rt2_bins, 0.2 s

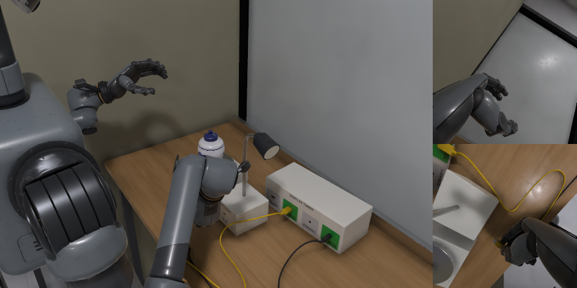R 409 38 94, 6 91 -41, -11 -40 -91, 0, tips 19 52 118, 25 68 127, 6 67 128, -12 33 68. L 433 278 355, 58 -81 -5, -71 -48 -51, 57, tips 17 -10 124, 27 -83 125, 6 -84 125, -16 -84 121. Base. Camera 13 -675 766, 46 72 -52, 83 -55 -2

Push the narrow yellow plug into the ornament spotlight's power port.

0 139 117 113 130 134 120 255 128 128 128 128 128 128 128 128 128 128 128 128 128 128 128 128 128 128 103 128 128 128 128 128 128 128 128 128 128 128 128 128 128 128
